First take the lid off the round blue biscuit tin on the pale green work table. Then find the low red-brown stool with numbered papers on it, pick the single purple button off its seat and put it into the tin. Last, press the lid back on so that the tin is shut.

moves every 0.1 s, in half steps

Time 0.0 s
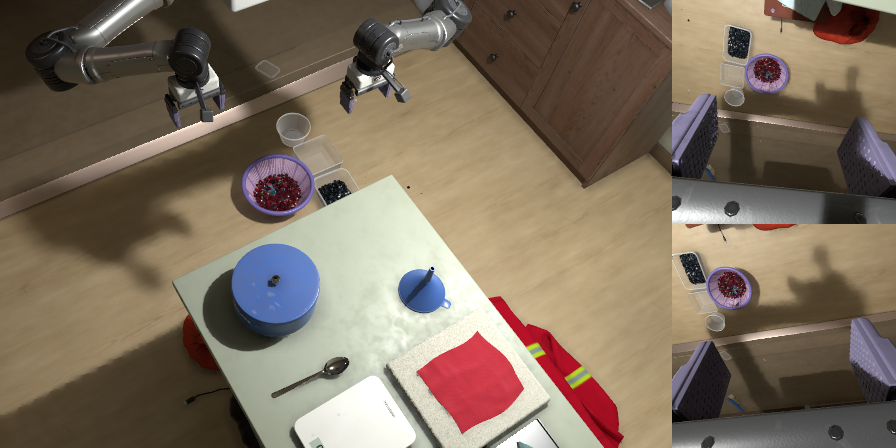C559 R449797498500600500415500447094e374781514 L543799517500600500416500446094e592786573

hold
B500497500
B500488500
B500474500
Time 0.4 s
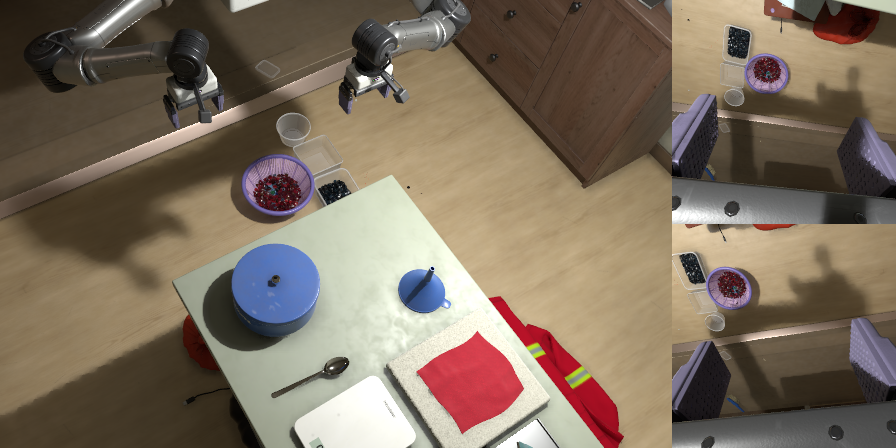C559 R447797497500600500415500447094e373781513 L542799516500600500416500446094e591786572

B500461500
B500450500
B500442500
B500436500
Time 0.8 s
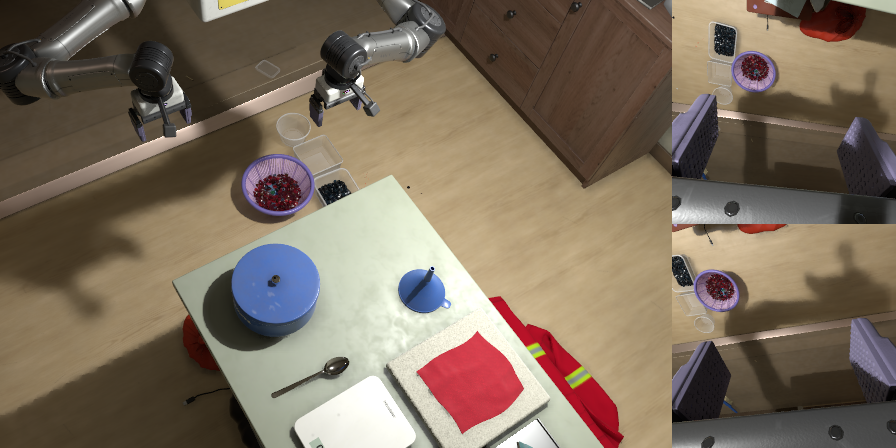C559 R429797486500600500415500447094e357781503 L523799504500600500416500446094e575786562

B500433500
B500432500
B500434501
B500438501
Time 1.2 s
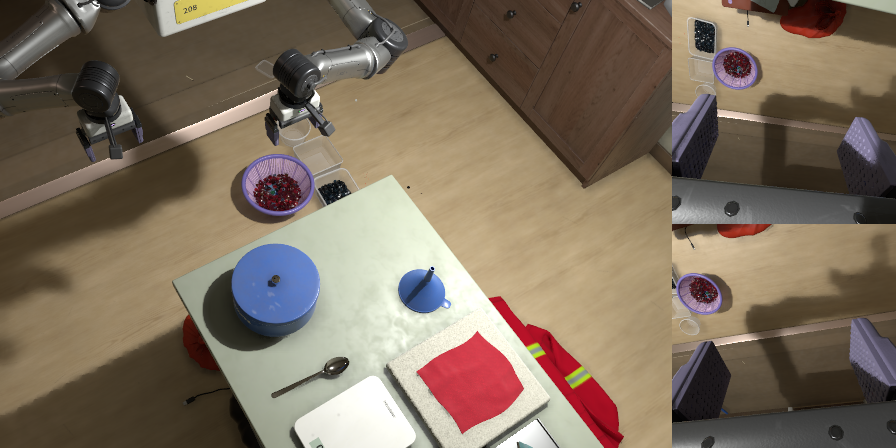C559 R405797471500600500416500446094e334780488 L500799489500600500416500446094e552786547

B500445500
B500455500
B500467500
B500480500
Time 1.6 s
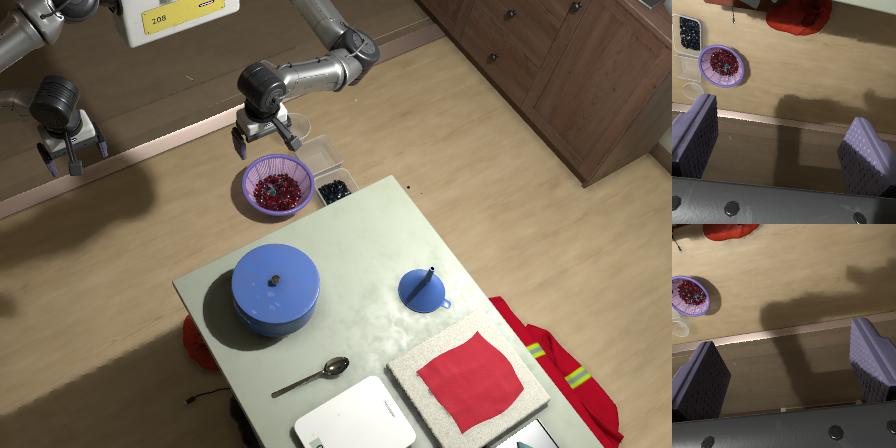C559 R391797461500600500416500446094e317780478 L485799480500600500416500446094e535786537

B500492500
hold
hold
hold
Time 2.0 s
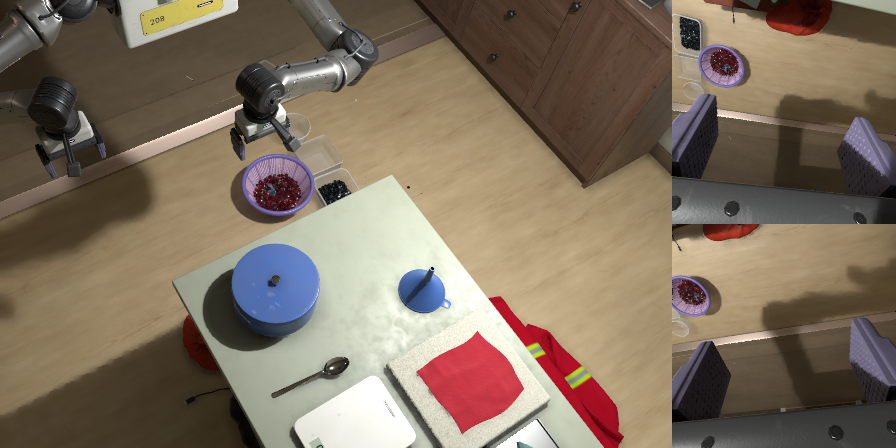C559 R391797461500600500416500446094e316781477 L485799480500600500416500446094e534785536

hold
hold
hold
hold
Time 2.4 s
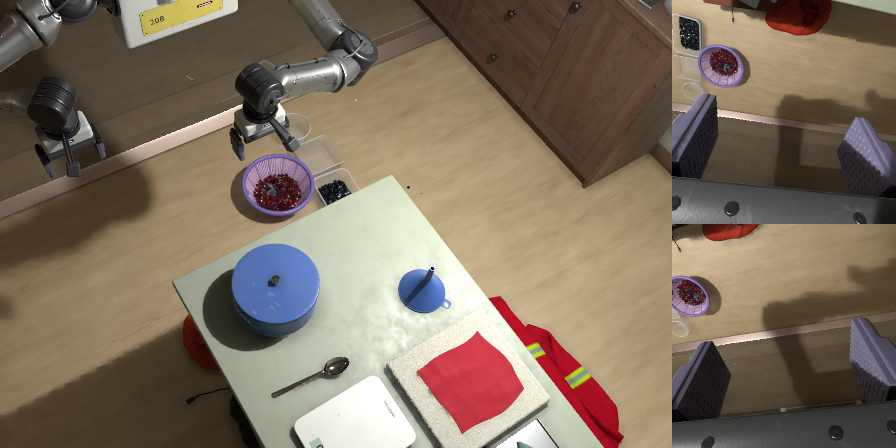C559 R390797461500600500416500446094e316781477 L485799480500600500416500446094e534786536

R500504500 L500504500
R500516500e500516500 L500516500e500516500
R500534500e500534500 L500534500e500534500
R500548502e500546500 L500548502e500548500
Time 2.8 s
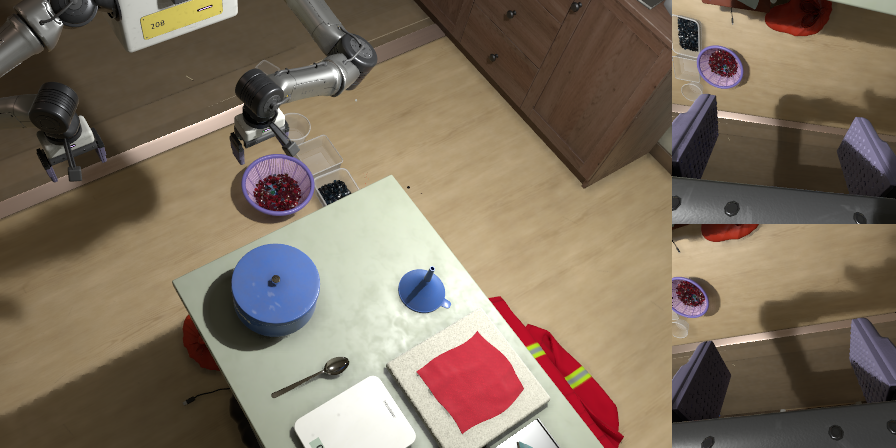C559 R390802461500600500416500446094e316784477 L485804480500600500416500446094e534789536

R500556500e496548502 L500556500e500552502
R500554500e498546502 L500554500e500550502
R500548500e498544502 L500548500e500546500
R500542500e500544500 L500542500e500542500
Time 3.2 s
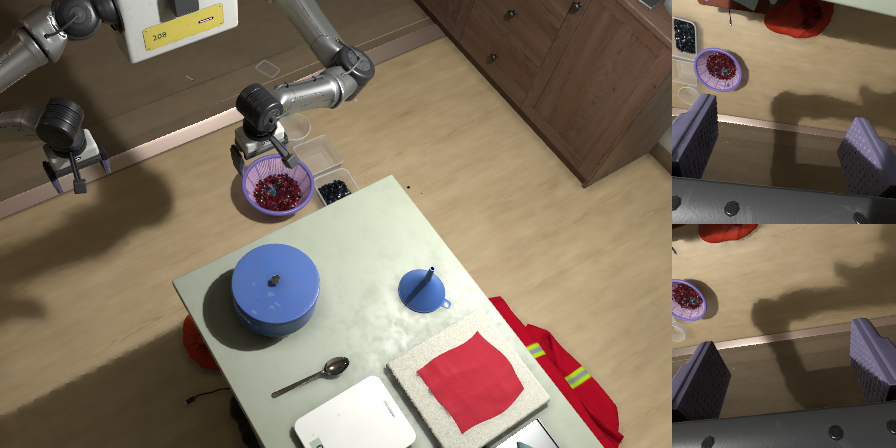C559 R390813461500600500416500446094e315793477 L485814480500600500416500446094e534799536

R500542500e500544500 L500542500e500542500
R500540500e500542500 L500540500e500540500
R500538500e500540500 L500540500e500540500
R500530500e502538498 L500532500e500536498
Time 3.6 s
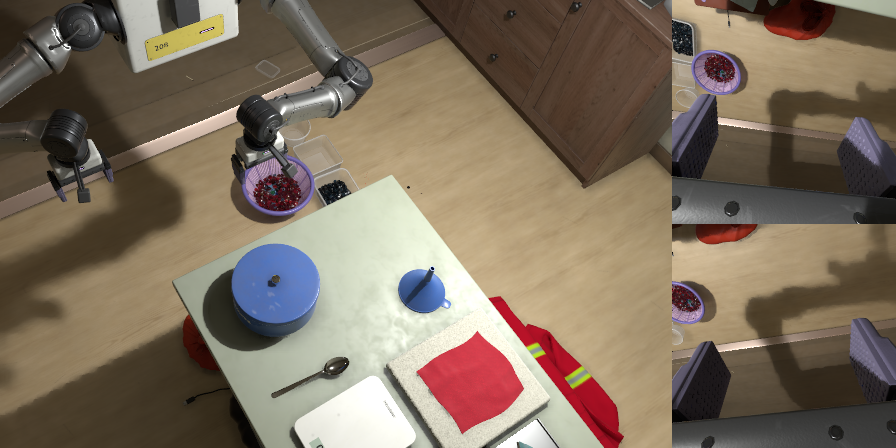C559 R390821461500600500416500446094e315802477 L485823480500600500416500446094e534808536

R500518500e504530496 L500516500e500524496
hold
hold
hold
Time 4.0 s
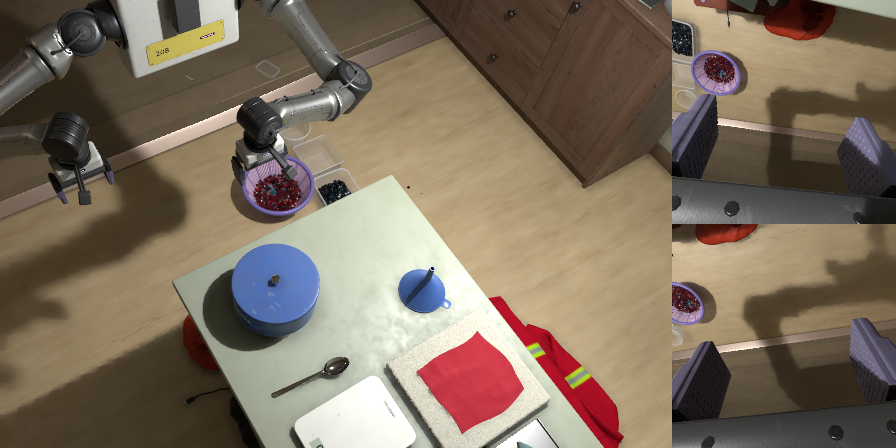C559 R390822461500600500416500446094e316806476 L485823480500600500416500446094e534810536

hold
R506500498 L502502504e506494504
R512500495e512502489 L504502508
R524500491e523502481 L511502514e519486513
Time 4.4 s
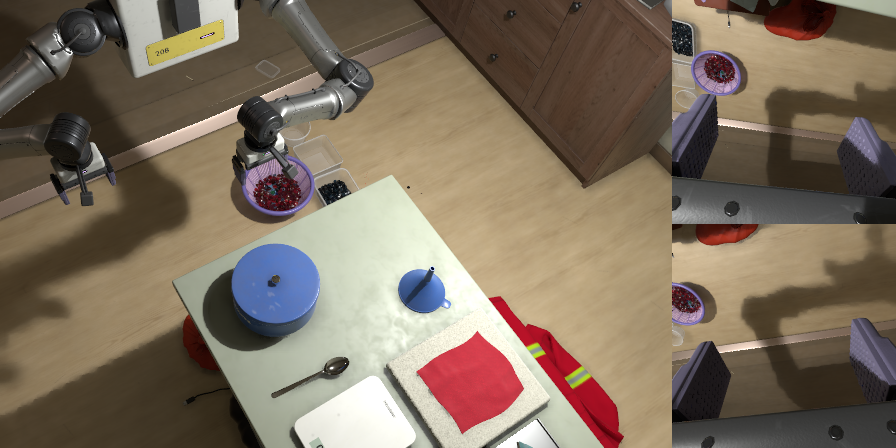C559 R392822460500600500416500447094e317806476 L485824481500600500416500446094e535810536

R533500486500500500495e533504474 L513502519e525484519
R547500482e544502466 L519500527e535476524
R559502479500500500492e554500459 L526504533e542478532
R569500477e564496457 L532504539e546474540
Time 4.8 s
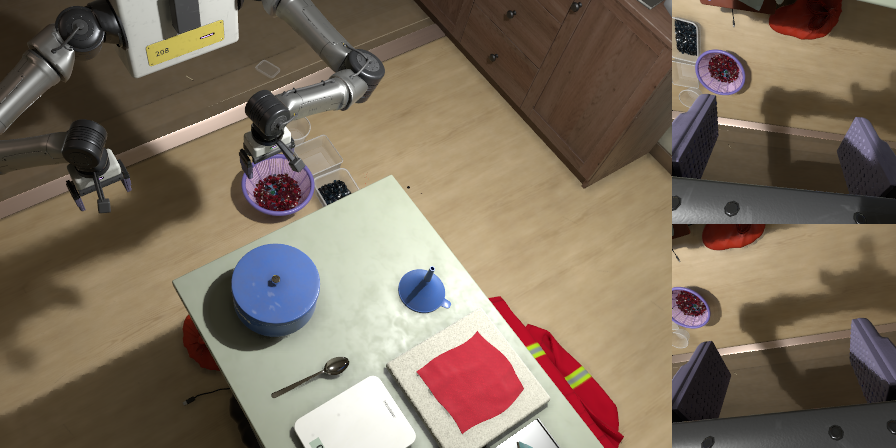C559 R402822457500600500416500446090e326806469 L489824487500600500416500446094e541806541

R577498476e568490457 L534504543e546470544
R581500474500500498496e570484459 L534508544e546472548
R581502474500500500493e570480461 L534512543e544474548
R581500474e570474465 L534512542e542472550
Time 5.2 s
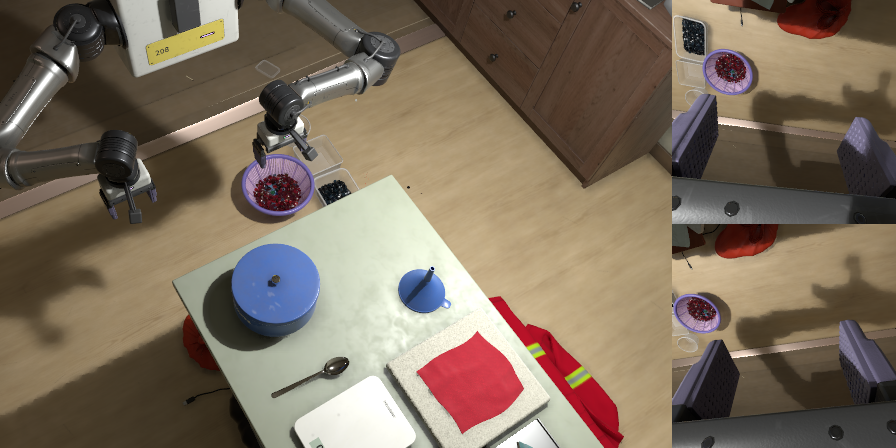C559 R418822451499600500415500447079e340803460 L496826495500600500416500446094e551800551

R581500472500500500496e569470469 L536512540e538474550
R583500472e569464473 L538512540
R581500470498500498497e569462477 L538514540
R579502470e567458481 L536514540
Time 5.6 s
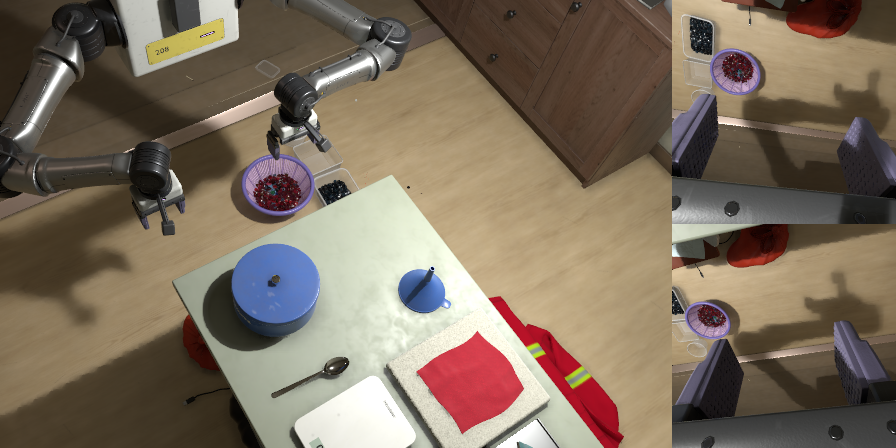C559 R435822445500600500415500447072e355796454 L504829504500600500416500446094e558797561

R577504470500500498497 L536514538
R579504472e575484487 L536516538
R581504474500500500496 L536516538
R581502474 L536518538
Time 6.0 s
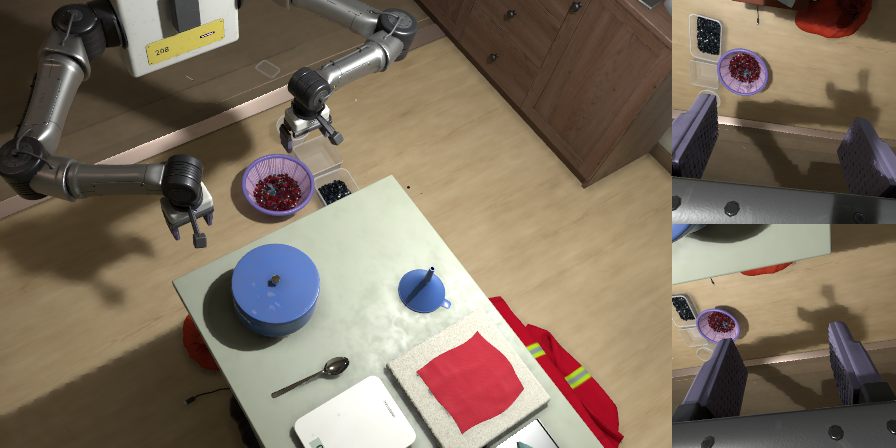C559 R451823440499600500415500447065e370792452 L511832512500600500416500446094e563799572

R579502472498500498497 L538520536
R577508470 L538526534
R577510472500500500496 L538526534
R577512472 L536526534
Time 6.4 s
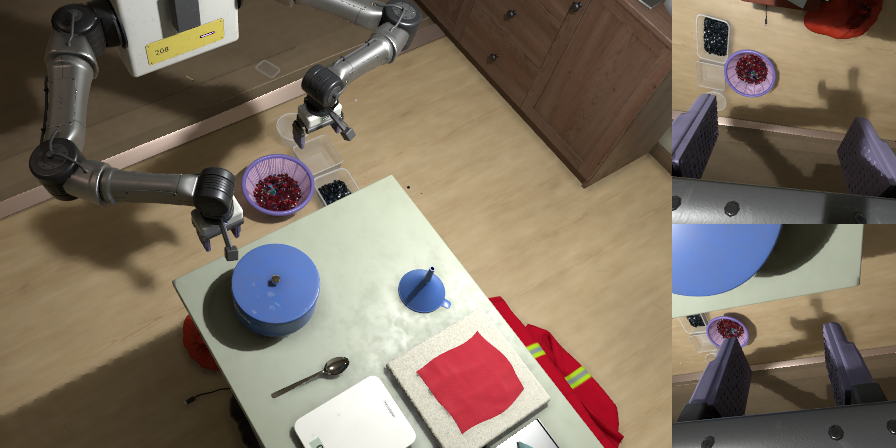C559 R467824434499600500415500447058e387792452 L519837519500600500416500446094e567801583

R577514472500498500497 L536528534
R579514472 L536530532
R579514470498500498497 L534532533
R575514473 L531530529
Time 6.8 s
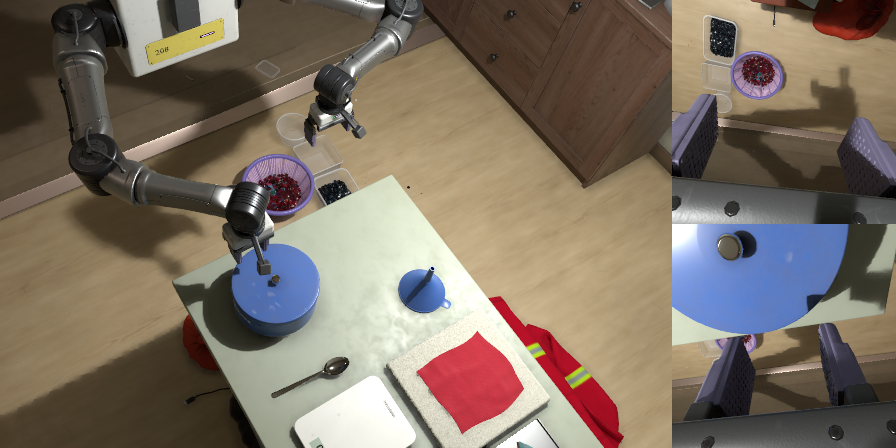C559 R483827428500600500416500446052e405791455 L526843526500600500416500446094e569803594

R565514475 L527528525
R551514482 L521522519
R539512484 L517518515
R528508491 L510512510
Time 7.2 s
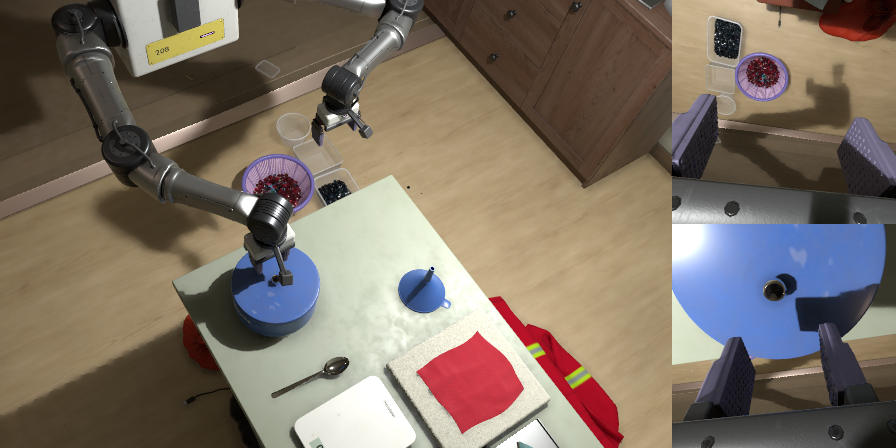C559 R494829424500600500416500446052e420790461 L530848529500600500416500446094e569805600

R518502493500500500503 L506506506
R508500498
hold
L500500500
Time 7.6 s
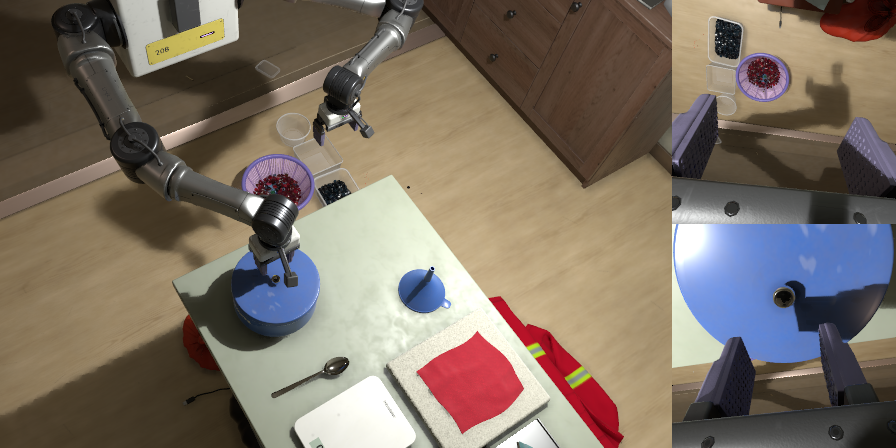C559 R495829424500600500416500446054e424790463 L531848530500600500416500446094e569805602

R500502498500500500503
R500500500500500500495
R500500500
hold
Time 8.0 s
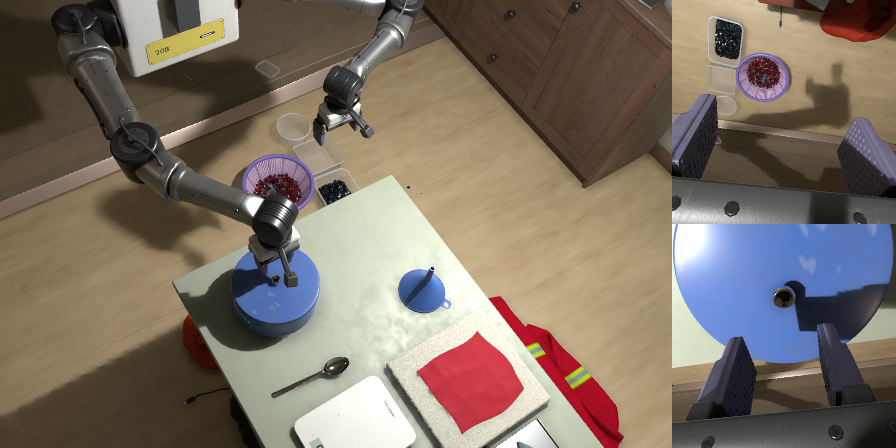C559 R495829424500600500416500446050e424790463 L531848530500600500416500446094e569805602

hold
hold
R502506498
R506512494500500500496
R508518490
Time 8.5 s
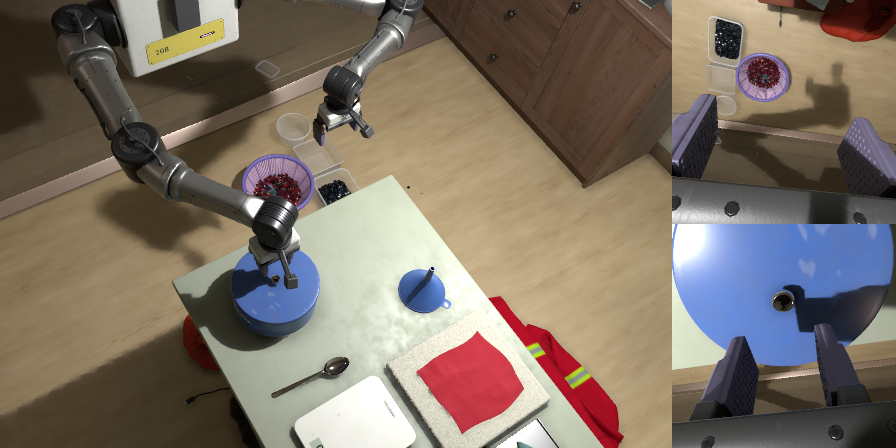C559 R495831423500600500416500446046e425790464 L531848530500600500416500446094e569805602

R507520488
R505524488
R505524488500500500496
R506522490
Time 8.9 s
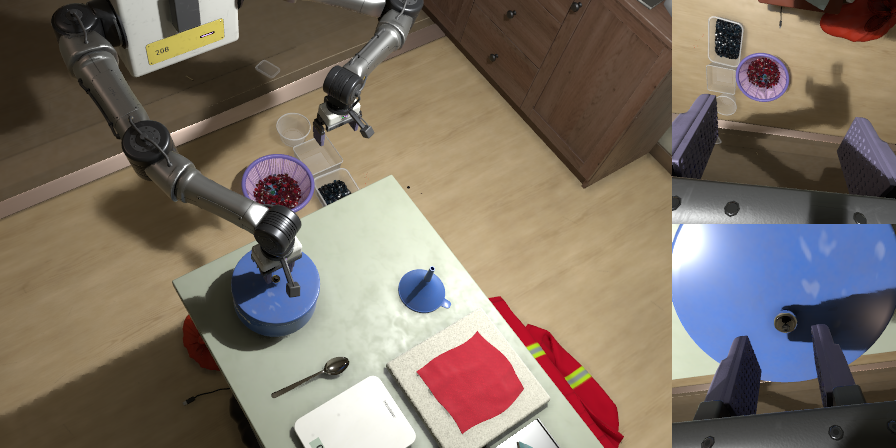C559 R497835421500600500416500446042e430792467 L531848530500600500416500446094e569805602

R504516492
R504508496
hold
hold
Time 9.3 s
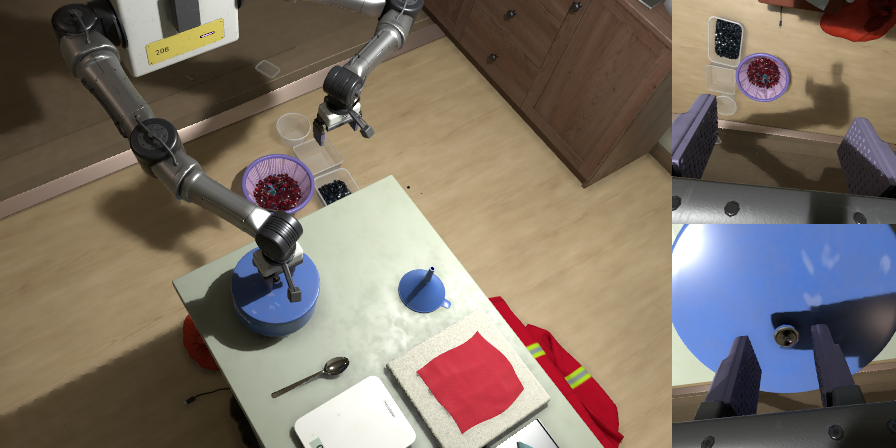C559 R498837420500600500416500446042e432792469 L531848530500600500416500446094e569805602

hold
R500502500500500500503
R500508500
R500512500500500500496
R500512500
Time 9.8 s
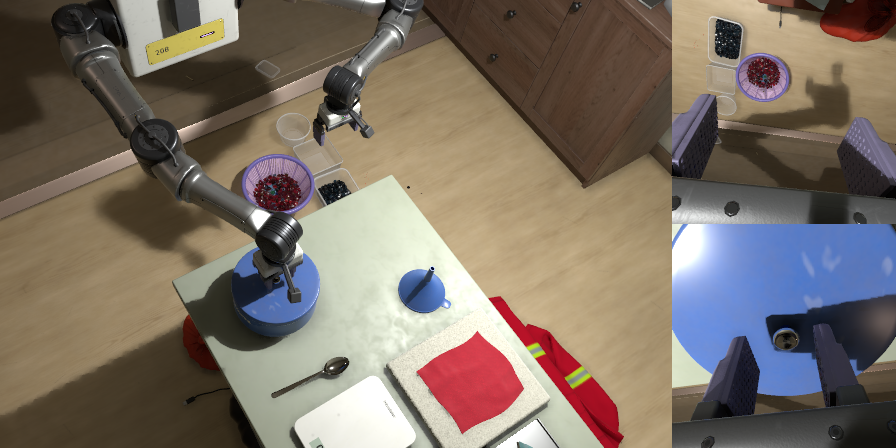C559 R498839420500600500416500446045e432793469 L531848530500600500416500446094e569805602

R498512500
R498512500500500500491
R498512500
R500512500
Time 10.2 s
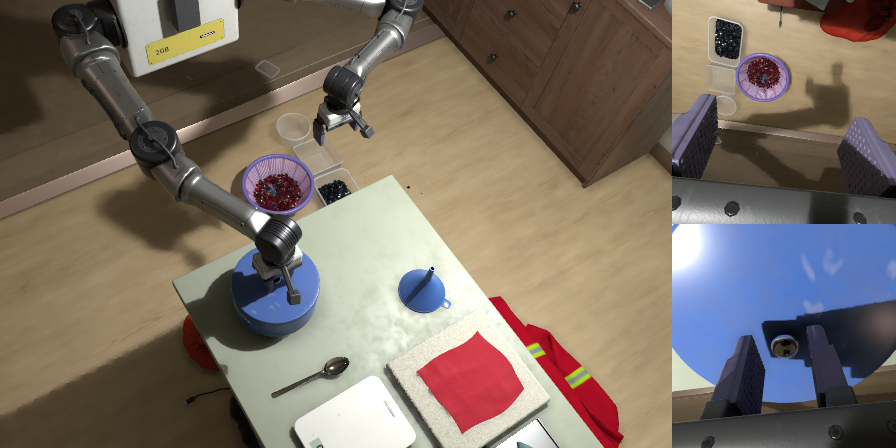C559 R497841420500600500416500446036e432794468 L531848530500600500416500446094e569805602

R500512500
R500512500
R500510500
R500510500500500500503
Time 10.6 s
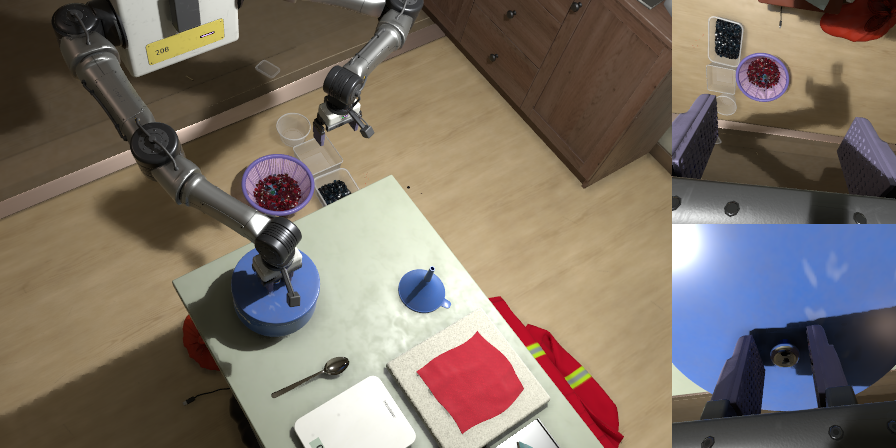C559 R497843420500600500416500446036e432796469 L531848530500600500416500446094e569805602

hold
hold
R500498500500500500495
hold
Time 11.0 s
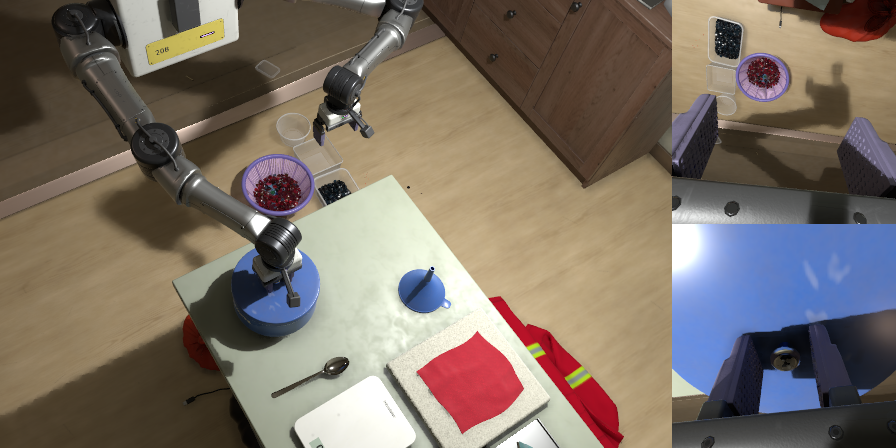C559 R497844420500600500416500446039e432796469 L531848530500600500416500446094e569805602

hold
R500500500500500500505
hold
hold
hold
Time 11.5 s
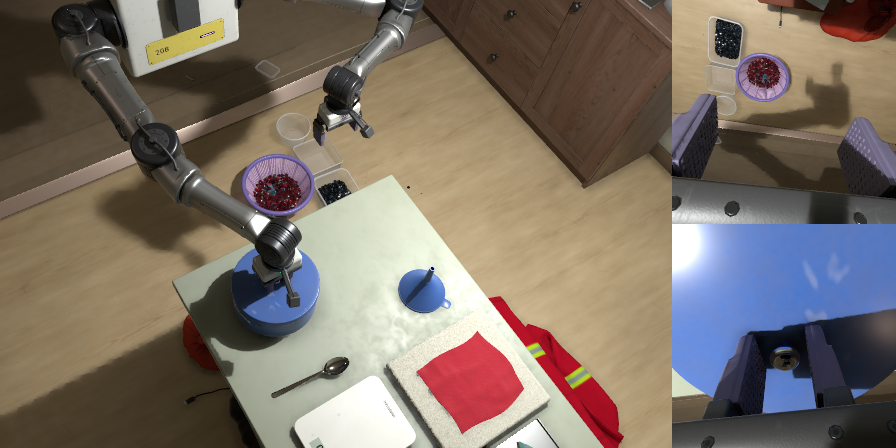C559 R497844420500600500416500446034e432796469 L531848530500600500416500446094e569805602

R500500500500500500466
hold
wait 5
R500498500
R500496500
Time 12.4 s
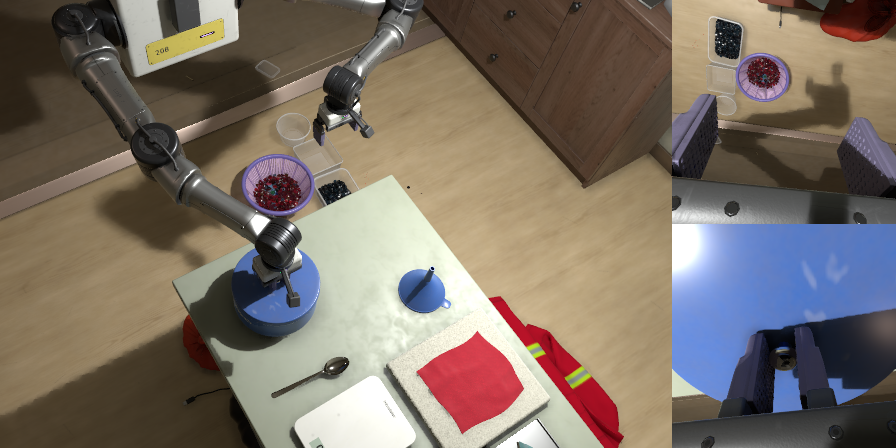C559 R497844420500600500416500446020e432796469 L531848530500600500416500446094e569805602

R500494500
R502490500
R502490498 L500500500
R500490498
